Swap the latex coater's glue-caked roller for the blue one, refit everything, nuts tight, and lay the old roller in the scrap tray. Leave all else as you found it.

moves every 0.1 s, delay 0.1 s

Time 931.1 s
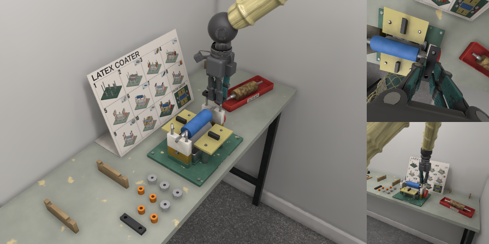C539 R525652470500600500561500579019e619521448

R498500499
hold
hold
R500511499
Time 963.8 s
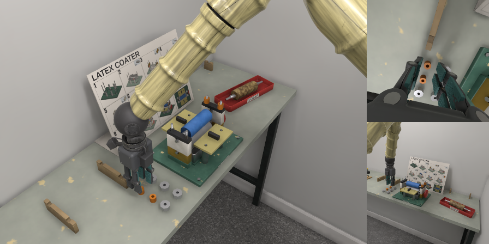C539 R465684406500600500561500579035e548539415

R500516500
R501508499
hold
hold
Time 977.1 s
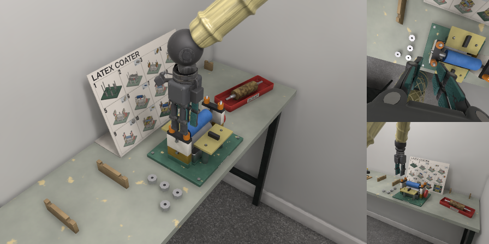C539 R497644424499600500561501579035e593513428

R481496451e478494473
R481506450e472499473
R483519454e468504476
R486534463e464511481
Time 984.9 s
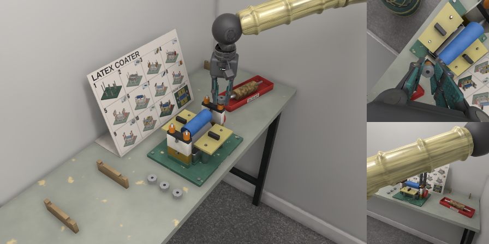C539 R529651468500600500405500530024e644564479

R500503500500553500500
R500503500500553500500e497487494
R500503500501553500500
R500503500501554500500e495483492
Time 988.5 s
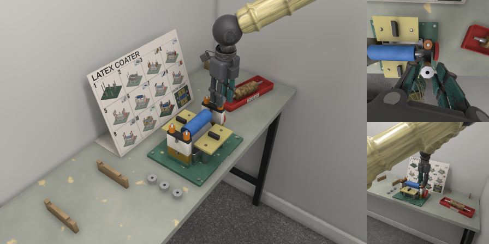C539 R529652468500600500573500569033e637542468

R499500499500447500500e509523513
R500500499500447500500
R501500500500447500500e508522511
R500499499500447500500
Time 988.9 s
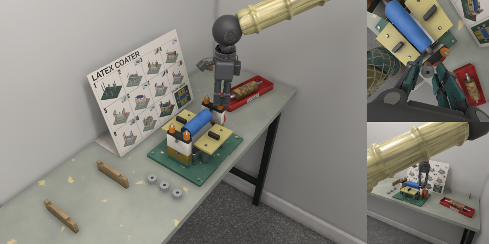C539 R529652468500600500501500600033e641552473

R499500499500446500500e505519509
R499500499500446500500
R500500499500447499500e503516507
R501500499500447499500
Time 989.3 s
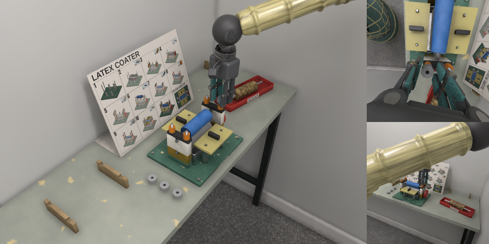C539 R528652468500600500428500570033e644560477

R500499499499447500500
R500499499499448500500e504514506
R500500500500449500500
R500500500500449500500
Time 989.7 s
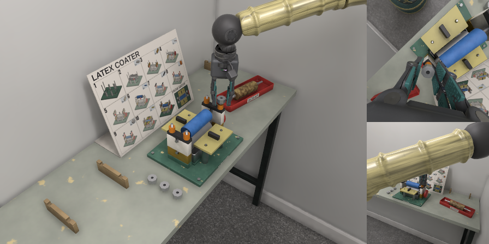C539 R529652468500600499400500508033e645566480

R499500499500449500500e502510504
R499499499500449500500
R500499499500449500500
R500500499500456500500e502509503
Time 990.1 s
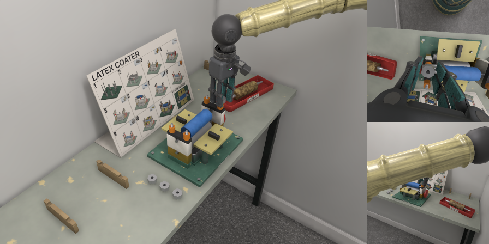C539 R528652468500600500429500429033e645570481

R500500499500475500500
R500499500500492500500
hold
hold
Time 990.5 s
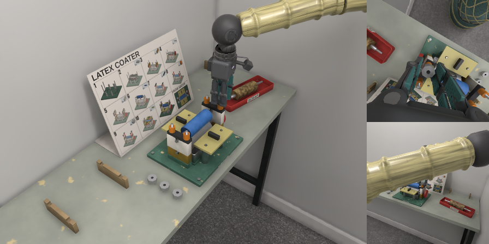C539 R529652468500600500455500411033e646572482

R500500499
hold
R500500498
R500500498
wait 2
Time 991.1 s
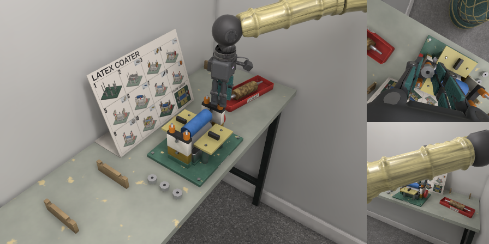C539 R529652468500600500455500411033e646572482

R500500499500501500466
R500500499500506500500
R499499499500523500500
R499499499500541500500
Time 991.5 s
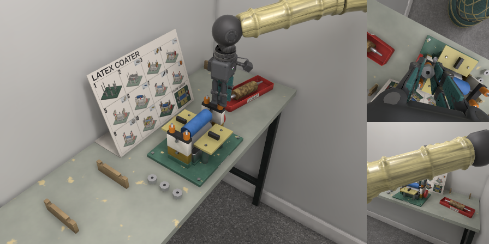C539 R529652468500600500452500412025e646572482

R499499499500549500500e498492497
R499499498500551501500
R499499498501551501500e498492497
R499499498500551500500
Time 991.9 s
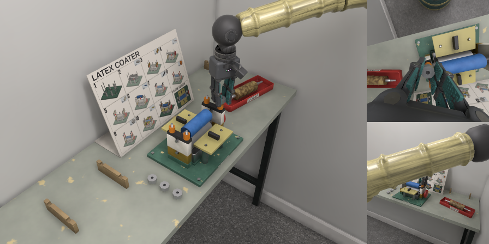C539 R529652468500600500404500471024e645569481

R499499498500552500500
R499499498501553500500e497488495
R499499498500553500500
R499499499500553500500e496486494
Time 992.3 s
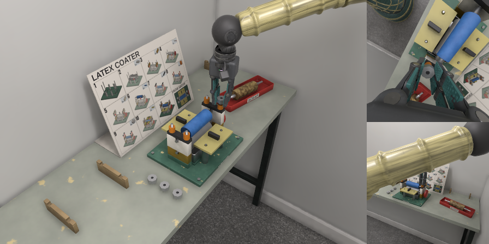C539 R529652468500600500412500547024e644564479

R499499498501554500500
R499499498501554500500e496485493
R499499498500553500500
R499499498501553500500e494482491
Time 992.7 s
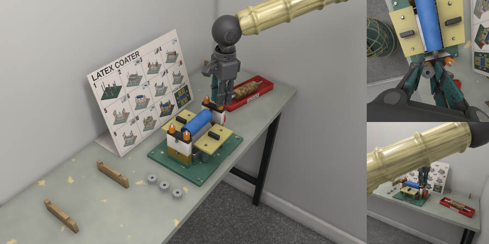C539 R528653468500600499472501596024e642558476

R499499498501553500500
R499499498500554500500e492478489
R499499498501554500500e491477487
R499499498501554500500
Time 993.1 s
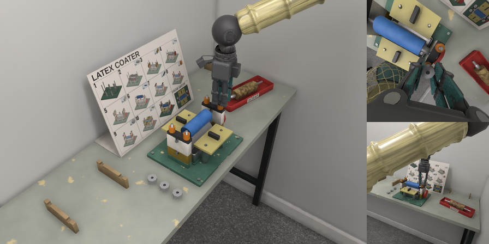C539 R528653468500600499541500591024e640549472

R499499498500555500500e488474483
R499499499501556500500e487474482
R499499498501556500500
R499498498500556500500e482470476
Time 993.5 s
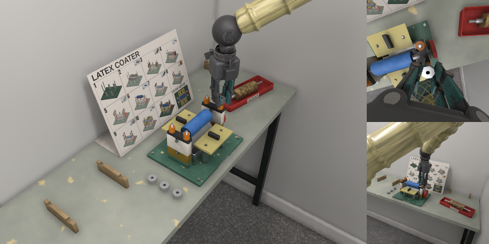C539 R528653468500600500595500532024e635539465

R499498499500556500500e481471475
R499498499501556500500e478471473
R499498499501556500500
R499498499501556500500e474472468
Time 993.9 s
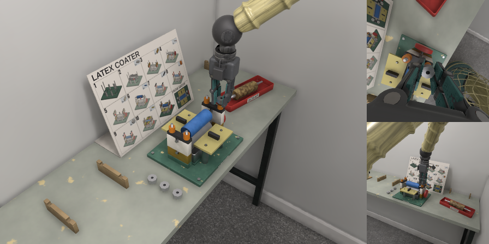C539 R528653468500600499582500442024e626527454

R499498499501554500500
R499498499501535500500
R499498499501513500500
R499498499500502500500
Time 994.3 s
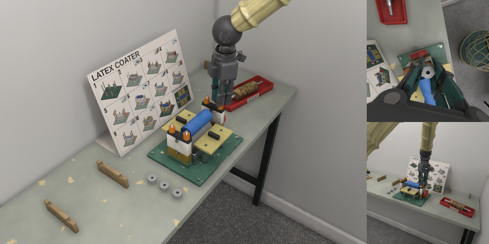C539 R528653468500600500533500406024e616517442

hold
R499498499500499500515
R499498499500498500510
R500498499500495500500e505503505
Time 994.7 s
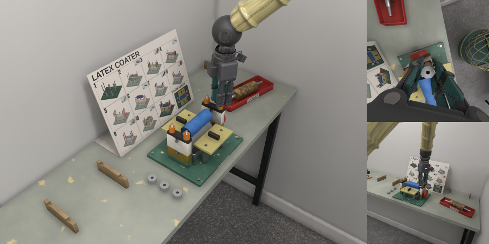C539 R528653468500600500532500405036e615516442

R501499499500477500500e515511516
R501500500500456500500e524520527
R500501500500446500500e527526532
R500501500500444500500
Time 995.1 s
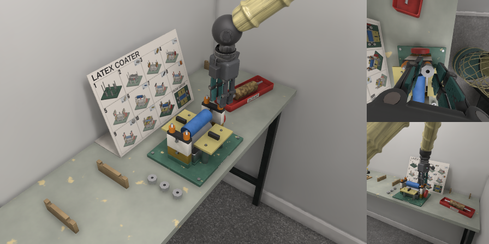C539 R528652468500600500570500428034e621521448

R500500499500444500500e523529529
R499499499500444500500e522531528
R500500499500444500500e518530525
R500501500500444499500e515529522
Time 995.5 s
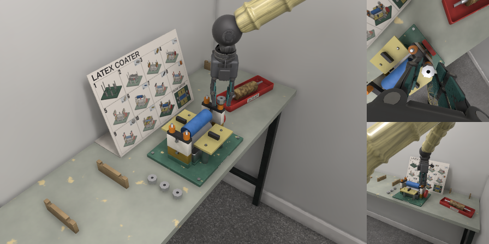C539 R528652468500600500600500504034e632533461

R500500499500444499500
R499500499500445500500e513527518
R499499499500446500500
R500500499500446500500e509524514
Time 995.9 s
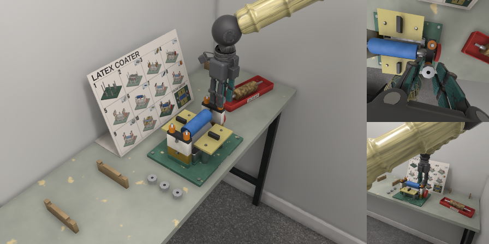C539 R528652468500600500564500577034e638545469

R500500499500446500500
R500500499500447500500e507522511
R500500499500447500500
R500500499500447499500e505518509
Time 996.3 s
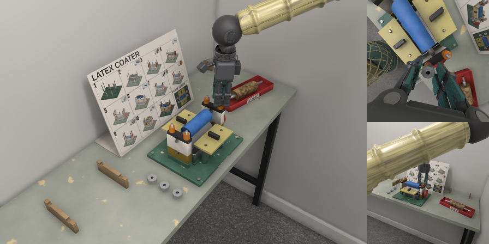C539 R528652468500600500489500599034e642555475

R500499499500447499500
R500500499500447500500e504516507
R500500500500447500500
R500500500499446500500e504515506
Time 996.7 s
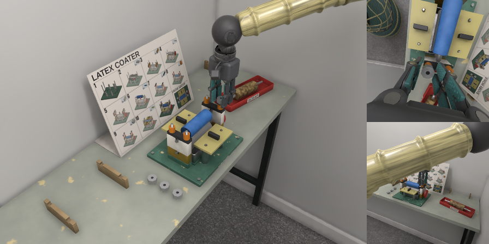C539 R528652468500600500421500561034e644562478

R500500499500447500500
R500500499500448500500e502511504
R500499499500449500500
R500500499500449500500e502512504
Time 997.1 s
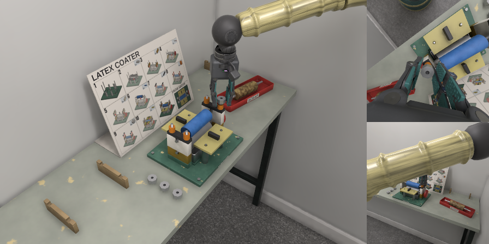C539 R528652468500600500400500496034e645567480

R499499499500449500500
R500500500500449500500
R500499499500451500500e502509503
R500500499500467500500
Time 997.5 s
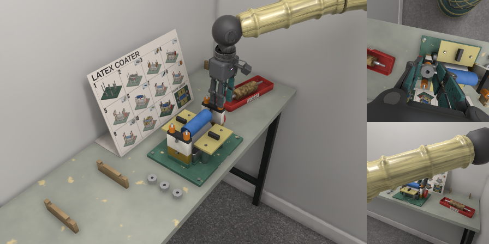C539 R528653468500600500431500428034e646571481

R500500499500487500500
hold
R500499499
R500499499500500500500
hold
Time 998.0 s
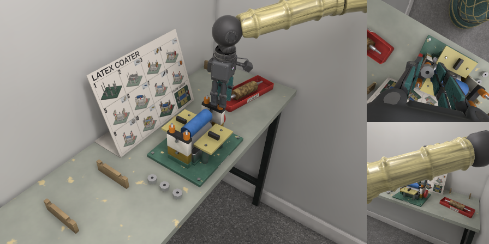C539 R528653468500600500455500411034e646573482

R500500500500501500466
R500499500500502500500
R500499499500510500500
R500499499500529500500
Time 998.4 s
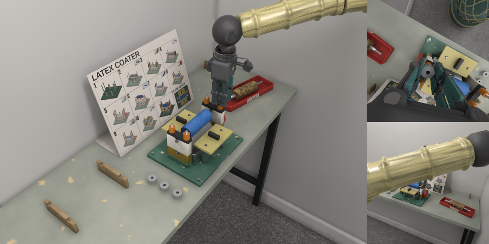C539 R529653468500600500454500411025e646573482

R499499499500545500500e498494498
R499499499500550500500
R499499498500550500500
R499499498501551500500e497491497
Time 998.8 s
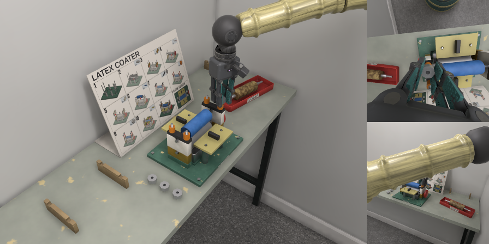C539 R529653468500600500409500458024e645570481

R499499498500551500500
R499499498500552500500
R499499498500553500500e496488495
R499499498500553500500
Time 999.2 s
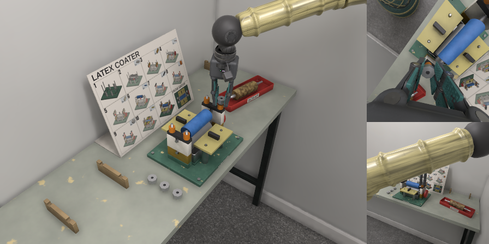C539 R529653468500600500406500534024e644565479

R499499498500553500500e496487495
R499499498500553500500
R499499498500553500500e495484493
R499499498501554500500e494484492
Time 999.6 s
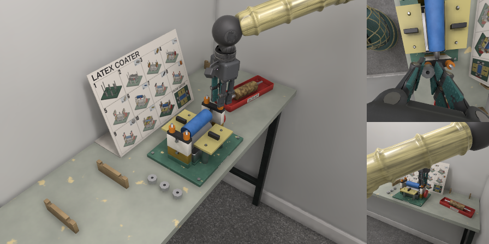C539 R529653468500600500459500591024e643560477

R498499498501554500500
R498499498500553500500e492480490
R499499499501553500500
R499499498501554500500e491478487
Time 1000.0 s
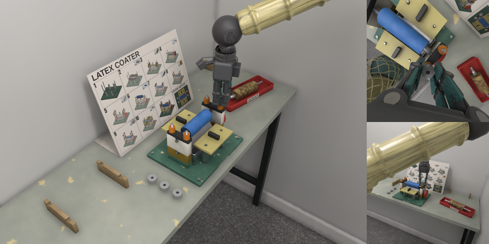C539 R529653468500600499537500593024e641552473

R498499498501555500500
R499499499501555500500e488474483
R499499499501556500500
R499499499501556500500e484471479
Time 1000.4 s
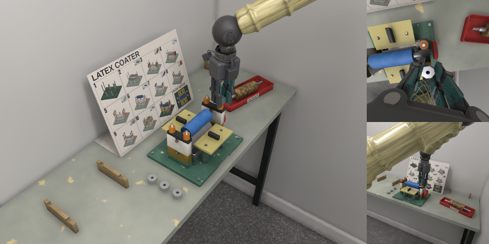C539 R528653468500600499593500536024e637542467

R499499499501556500500e482472478
R499499499500556500500
R499498499500556500500e477470472
R499498499501556499500e476471471
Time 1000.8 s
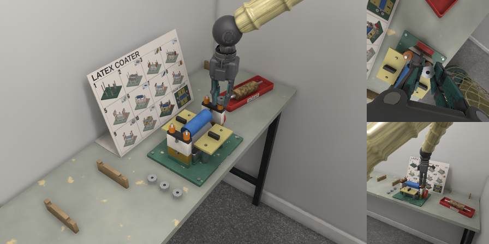C539 R528653468500600499589500454024e629530458

R499498499501556499500
R499498499501549500500e474476470
R499498499501528499500
R500498499500509499500
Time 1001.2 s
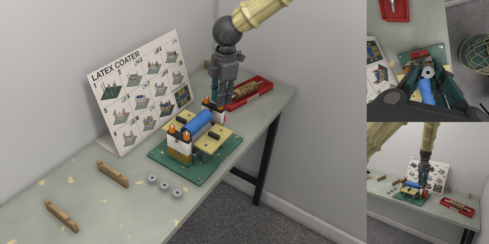C539 R528653468500600500539500408024e619519446

R499498499
hold
R499498499500499500514
R499498499500498500510
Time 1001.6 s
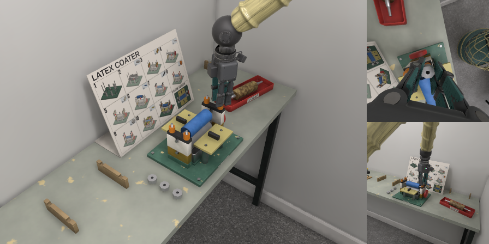C539 R528653468500600500531500405024e617518444

R499498499500490500500
R500498499500470500500e516513517
R501500500500452500500e525523528
R502501501500445500500e526528531
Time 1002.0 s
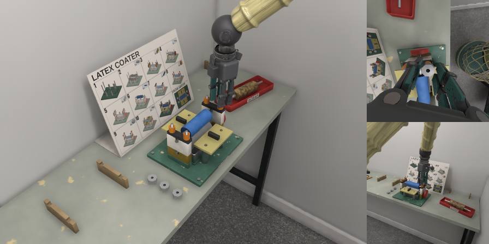C539 R528652468500600500558500419034e620520447

R501501500500444500500e524530530
R499500498500444499500e521530528
R499500498500444499500
R500500500500444500500e517529523
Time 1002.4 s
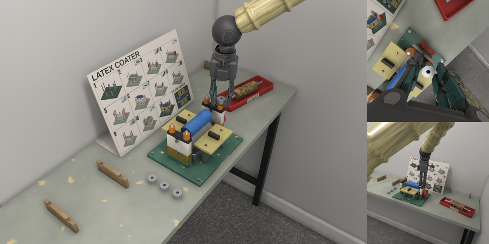C539 R528653468500600500599500490034e631533460

R500500500500444500500
R500500500500444500500e514528519
R500500499500445500500
R500500499500446500500e510525514
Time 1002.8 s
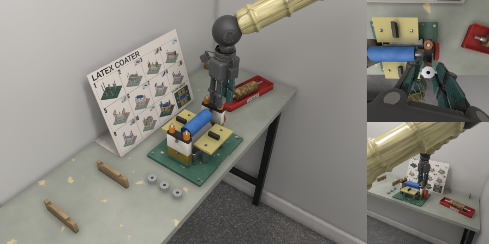C539 R528653468500600500581500559034e638544469

R500500499500446499500
R500500499500447499500e507522512
R499500499500447500500
R500501499499447500500e506519509
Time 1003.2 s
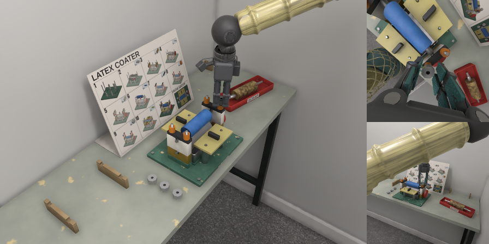C539 R528653468500600500503500600034e641554474

R500499499500447500500
R500499499500447500500e505516507
R500499499500446500500
R500500500500447500500e503514506
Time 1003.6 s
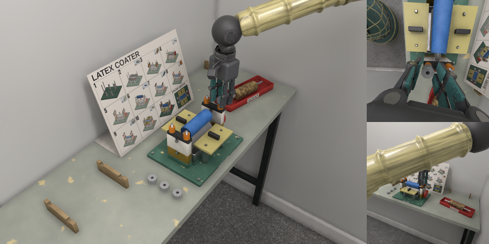C539 R528653468500600500430500572034e643561478

R500500499500449500500
R500500499500449500500e503512505
R500499499500449500500
R500500499500449500500e502511504
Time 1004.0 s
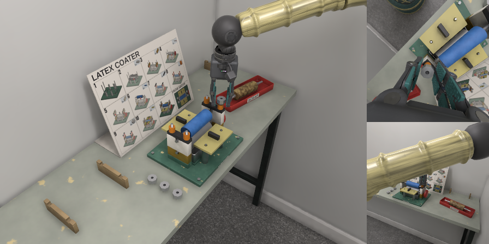C539 R528653468500600500400500502034e645567480

R499500499500449500500
R500500500500450500500e501510503
R500499499500450500500
R501500499500453500500
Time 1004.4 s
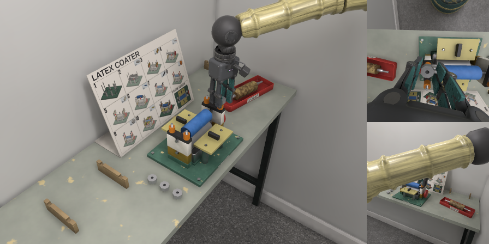C539 R528653468500600500426500432034e645571481

R500499499500470500500e501506502
R500499499500489500500
R500500500
hold
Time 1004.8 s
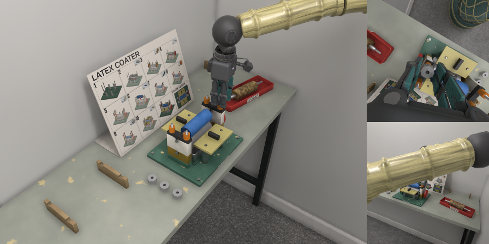C539 R528653468500600500456500410034e646573482

R500500499500501500466
R500499499500502500500
R500499499500506500500
R499499499500524500500
